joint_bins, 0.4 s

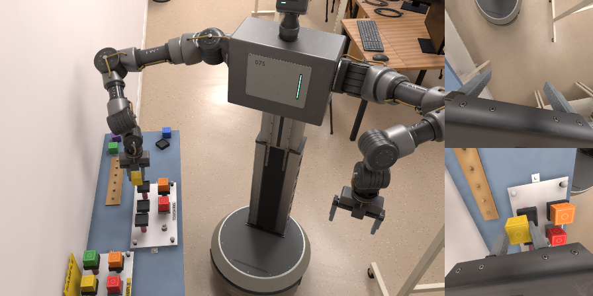R joints 64 68 -94 110 -64 -21 97, 388 -451 141, 6 -2 -100, -51 86 -5, 39. L joints 121 48 -125 117 -71 13 155, 464 351 372, 0 0 -100, 0 100 0, 110. Torso joints 931. Base. Camera 1271 253 1359, -67 -26 -70, -38 93 2

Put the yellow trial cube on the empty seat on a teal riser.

136 94 125 109 124 123 154 0 129 128 128 129 128 128 129 255 128 128 128 128
